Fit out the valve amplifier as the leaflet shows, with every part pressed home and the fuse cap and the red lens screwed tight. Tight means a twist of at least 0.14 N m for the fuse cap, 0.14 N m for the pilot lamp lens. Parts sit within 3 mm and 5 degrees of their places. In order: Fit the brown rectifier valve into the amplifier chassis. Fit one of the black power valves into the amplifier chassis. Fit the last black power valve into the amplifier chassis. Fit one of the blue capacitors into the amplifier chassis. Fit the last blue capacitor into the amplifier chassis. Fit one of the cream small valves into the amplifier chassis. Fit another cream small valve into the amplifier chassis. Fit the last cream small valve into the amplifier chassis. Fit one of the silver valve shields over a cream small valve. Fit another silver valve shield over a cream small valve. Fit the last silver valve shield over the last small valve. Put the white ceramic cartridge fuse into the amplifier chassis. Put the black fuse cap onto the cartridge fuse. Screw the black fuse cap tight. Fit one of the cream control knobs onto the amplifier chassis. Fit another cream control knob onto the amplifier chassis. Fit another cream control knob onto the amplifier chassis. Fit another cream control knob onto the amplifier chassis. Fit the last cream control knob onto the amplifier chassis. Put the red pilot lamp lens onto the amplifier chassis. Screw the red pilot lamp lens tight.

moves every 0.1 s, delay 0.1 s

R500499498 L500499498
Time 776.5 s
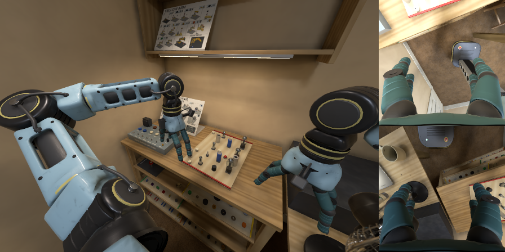C530 R562575296500600500438500579112t519434631i519566631m481566631r481434631e590533226 L488576345500600500562500421112t519566631i519434631m481434631r481566631e419532314 E552530

B501503502
B505509507
R499500500 L499500500 B510519513
B514529520
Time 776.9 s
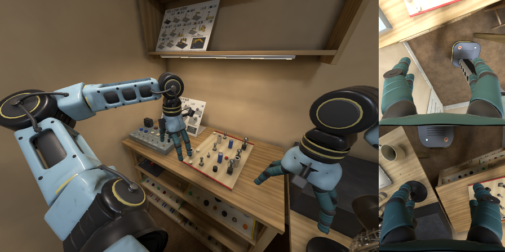C530 R562575297500600500438500579112t519434631i519566631m481566631r481434631e590533228 L488576346500600500562500421112t519566631i519434631m481434631r481566631e419532316 E552530

B518538526
B521545531
B524551536
B526556539
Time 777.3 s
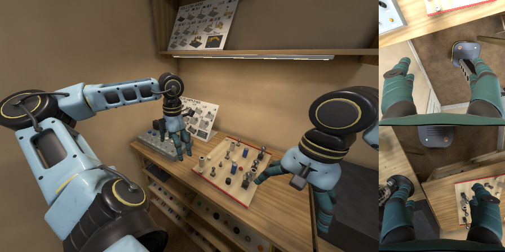C530 R562575296500600499438500579112t519434631i519566631m481566631r481434631e590533226 L488577345500600500562500421112t519566631i519434631m481434631r481566631e419532315 E552530

B528559541
B528561542
B528560542
B527558541
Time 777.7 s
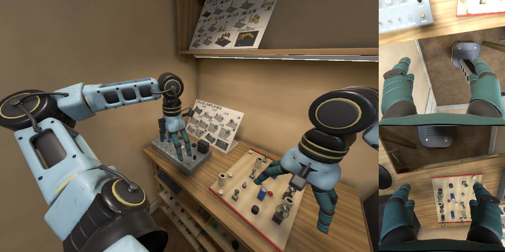C530 R562575296500600499438501579112t519434631i519566631m481566631r481434631e590532225 L488577345500600500562500421112t519566631i519434631m481434631r481566631e419532314 E552530

B525555538
B523550535
B520543530
B517534524
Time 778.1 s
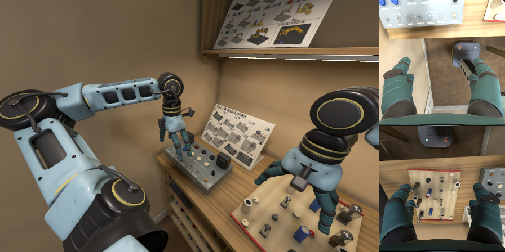C530 R562575295500600499438501579112t519434631i519566631m481566631r481434631e591532224 L489577344500600500562500421112t519566631i519434631m481434631r481566631e419532313 E552530

B513526518
B508516512
B503507505
hold
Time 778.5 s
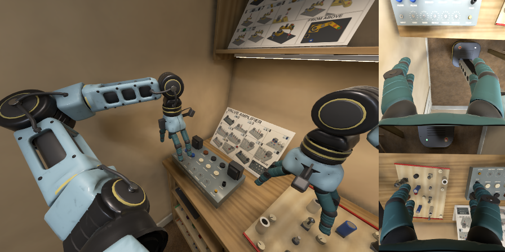C530 R562575295500600499438501579112t519434631i519566631m481566631r481434631e591532224 L489577344500600499562499421112t519566631i519434631m481434631r481566631e419532313 E552530

hold
hold
hold
hold
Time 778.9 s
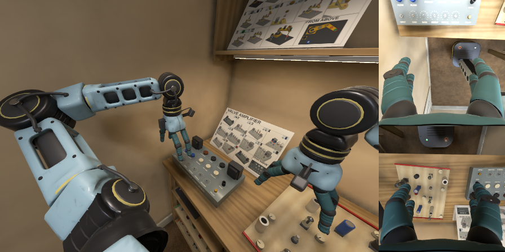C530 R562575296500600499438500579112t519434631i519566631m481566631r481434631e590533226 L488576345500600500562500421112t519566631i519434631m481434631r481566631e419532315 E552530

hold
hold
hold
hold
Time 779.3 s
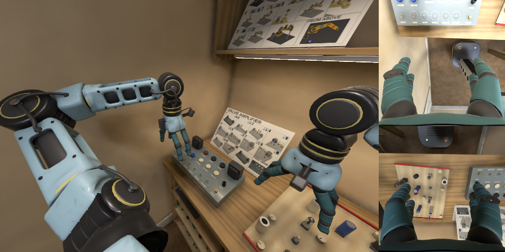C530 R562575296500600500438500579112t519434631i519566631m481566631r481434631e590533226 L489576345500600500562500421112t519566631i519434631m481434631r481566631e419532314 E552530

hold
hold
E494501
E477505
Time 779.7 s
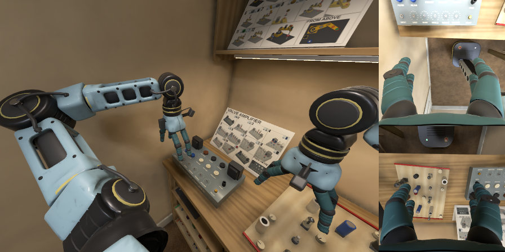C530 R562575296500600499438501579112t519434631i519566631m481566631r481434631e590533226 L488577345500600500562500421112t519566631i519434631m481434631r481566631e419532314 E552530

E451510
E420516
E390522
E365527
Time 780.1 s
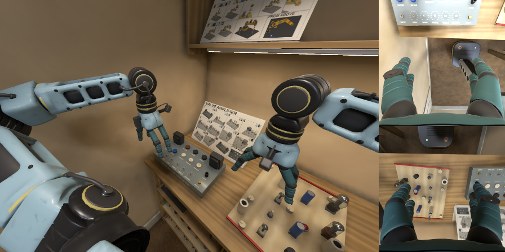C533 R541574310500600500419501559112t519434631i519566631m481566631r481434631e588531251 L457575337500600500581500441112t519566631i519434631m481434631r481566631e399531288 E536533

E346531
E335533
E331534
E335534
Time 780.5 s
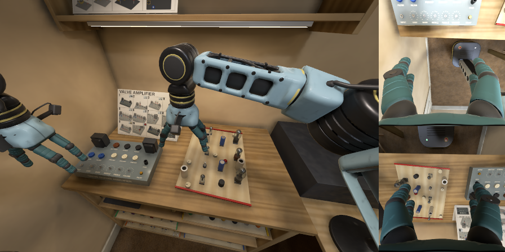C541 R482571317501600500400501495112t519434631i519566631m481566631r481434631e556529300 L399573286500600500600500505112t519566631i519434631m481434631r481566631e384528212 E497541

E346531
E365528
E390522
E420516
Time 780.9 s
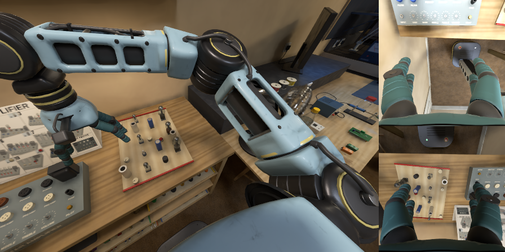C548 R436569291501600500421501439112t519434631i519566631m481566631r481434631e506526319 L386570218500600500579500561112t519566631i519434631m481434631r481566631e416526149 E463548

E452510
hold
hold
hold
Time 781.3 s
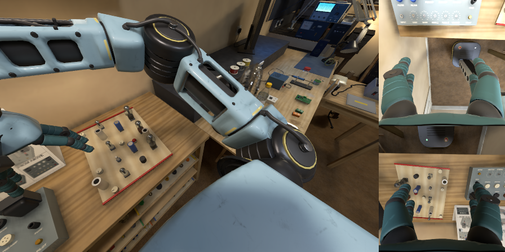C550 R427568280500600500432501427112t519434631i519566631m481566631r481434631e492526319 L390570200500600500568500573112t519566631i519434631m481434631r481566631e431525136 E453550

hold
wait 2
R503500505500503500500t500506500i500494500m500494500r500506500 L502514497500493500500t500494500i500506500m500506500r500494500
R503501510500507500500t500512500i500488500m500488500r500512500 L502530493500486500500t500488500i500512500m500512500r500488500
R505502519500512500500t500512500 L501551487500481500500t500488500i500512500m500512500r500488500
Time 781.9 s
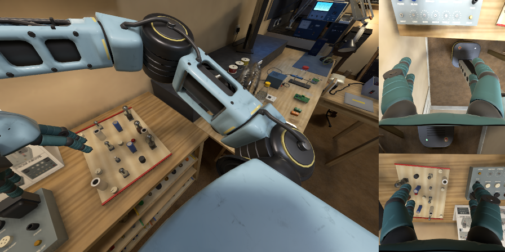C550 R427568281501600500430501429105t519440632i519561632m481561632r481439632e492526320 L390574199501600500563500577106t519560631i519439631m481439631r481561631e432525136 E453550

R506503527500517500500t500511500i500489500m500489500r500511500 L501566483500479500500t500489500i500511500m500511500r500489500
R507505537500523500500t500511500i500489500m500489500r500511500 L500578480500479501500t500489500i500511500m500511500r500489500
R508506544500528500500t500511500i500489500m500489500r500511500 L500584479500478501500t500489500i500511500m500511500r500489500
R509508551500533500500t500511500i500489500m500489500r500511500e522502520 L502587478500478501500t500489500i500511500m500511500r500489500
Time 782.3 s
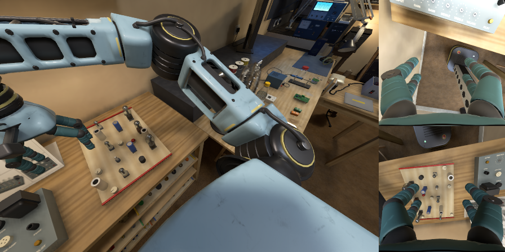C550 R428570292501600500415500447077t519454631i519548632m481548632r481452632e496527325 L389598193501600500543499590078t519546631i519452631m481452631r481548631e435524135 E453550

R510510555500535500500t500511500i500489500m500489500r500511500 L506588478500479501500t500489500i500511500m500511500r500489500
R511511558501537500500t500511500i500489500m500489500r500511500 L513588474497479499500t500489500i500511500m500511500r500489500
R511512559501538500500t500511500i500489500m500489500r500511500 L521587470494479497500t500489500i500511500m500511500r500489500
R511514560501539500500t500505500i500489500m500489500r500511500 L532585464490478493500t500495500i500511500m500511500r500489500
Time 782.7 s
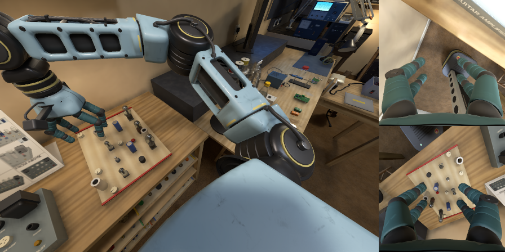C550 R431573310500600500401500486052t519467631i519536632m481536632r481464632e504528332 L392627185503600498519501598053t519533631i519464631m481464631r481536631e428526137 E453550

R511516560500539500500t500505499i500495499m500495499r500505499 L542584460486478490500t500495500i500505500m500505500r500495500
R511518559500538500500t500502499e517507513 L553580460483479488500t500499500m500501500r500499500
R511520558500537500500t500508498i500491498m500491498r500509498 L560577463482479489500t500491498i500510498m500510498r500490498
R510521557501536500500t500500501i500499500m500499500r500501500 L561575473484479492500t500499499i500502499m500502499r500498499
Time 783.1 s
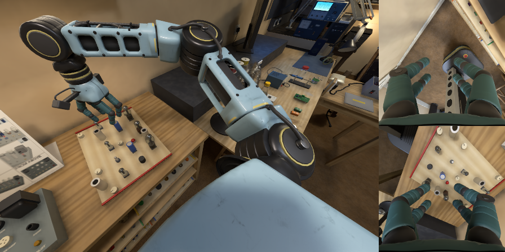C550 R434579330500600499405501530041t519472630i519529631m481529631r481471631e511531336 L407654172518597484496517599042t519528631i519471631m481470631r481530631e417539140 E453550

R510524555501535500500t500506499i500490498m500490498r500510498 L560575483487479496500t500493499i500511498m500511498r500489498
R510526553501534500500t500497501i500502501m500502501r500498501 L557575494490480501500t500503501i500498501m500498501r500502501
R509528550501532500500 L555575501493480504500m500498501r500502501
R509530545501529500500r500496501 L551576507496480507500i500495501
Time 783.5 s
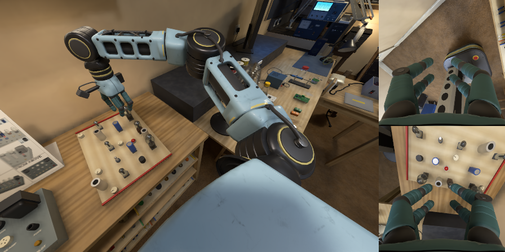C550 R437588348500600499424501565036t519473631i519526631m481526631r481474631e513536339 L426680168525594477474530592036t519526631i519475631m481475631r481525631e411561144 E453550

R508531538501524500500 L547578509498480508500
R507533530501519501500e499512503 L541580512500480510500
R505533523501515501500 L536582514503480512500
R504532516501511501500 L530584513505484513500e532569525
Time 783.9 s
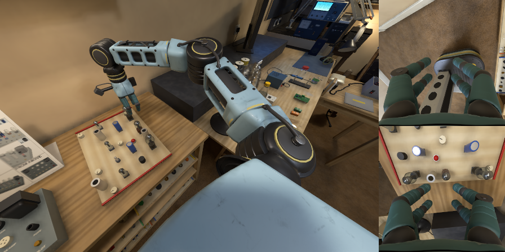C550 R439598359500600499442501581040t519472631i519528631m481528631r481472631e513540340 L439707171521596481451527583040t519528631i519472631m481473631r481527631e415586150 E453550

R503530511500508500500 L525584511507490512500e540566529
R502527507 L519580508508495511500e546560532
R501523503500502500500 L515572505508498509500e550554535
R501519501 L513560500505500507500e548544537
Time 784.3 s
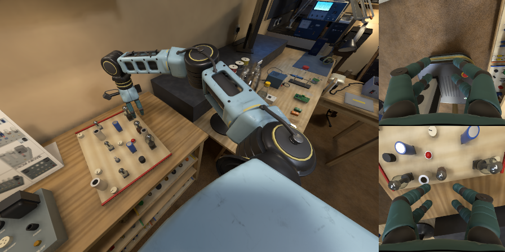C550 R439608362501600499448501585040t519472631i519528631m481528631r481472631e512544340 L446734174511599491440514579040t519528631i519472631m481472631r481527631e429607160 E453550

R501514500 L512547496e542536539
R502509499 L507529496501500503500
hold
hold
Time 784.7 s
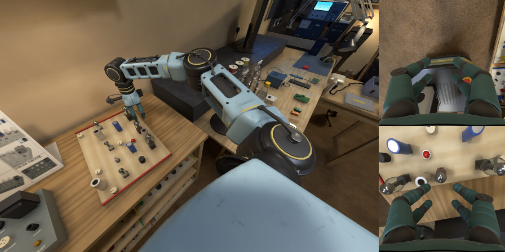C550 R439612362500600499448501585040t519472631i519528631m481528631r481472631e512546340 L449746173508599493440510579040t519528631i519472631m481472631r481527631e440616170 E453550

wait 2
L500500500
R501499500
R500500500
R499507497
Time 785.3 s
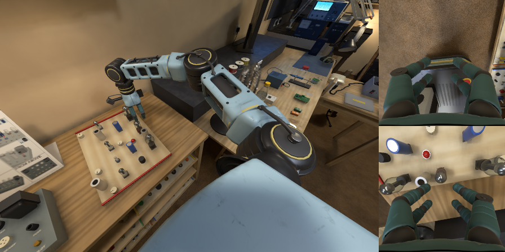C550 R439612362500600500448500585040t519472631i519528631m481528631r481472631e512546340 L449747174507599493440510579040t519528631i519472631m481472631r481527631e440616171 E453550

R497516495501500501500
R498525495
R499530497
R500527498
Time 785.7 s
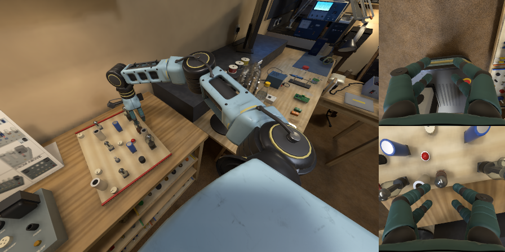C550 R438619361500600500448500585040t519472631i519528631m481528631r481472631e511549340 L449747174507599493440510579040t519528631i519472631m481472631r481527631e440616171 E453550

R501521499
R501512499
R501506499
hold
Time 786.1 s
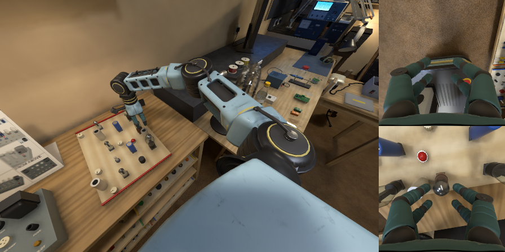C550 R438624361500600500448499585040t519472631i519528631m481528631r481472631e510552340 L449747174507599493440510579040t519528631i519472631m481472631r481527631e440616171 E453550

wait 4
R502498499
hold
hold
hold
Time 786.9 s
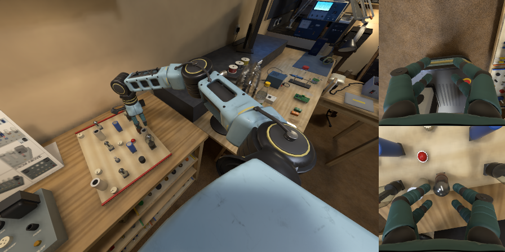C550 R438624361499600500448499585040t519472631i519528631m481528631r481472631e510552340 L449747174507599493440510579040t519528631i519472631m481472631r481527631e440616171 E453550

Rt500506500i500494500m500494500r500506500
Rt500503499i500496499m500496499r500503499
Rt500509497i500486496m500486496r500514496
Rt500505500i500495500m500495500r500505500
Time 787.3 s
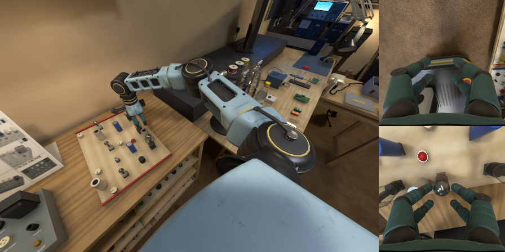C550 R438624361499600500448499585030t519476630i519523630m481523630r481477630e510552340 L449747174507599493440510579040t519528631i519472631m481472631r481527631e440616171 E453550

Rt500503501i500496501m500496501
Rt500497501i500503501m500499502r500501502
Rt500500501i500499500m500499500r500501501
Rt500509497i500486495m500488495r500512496
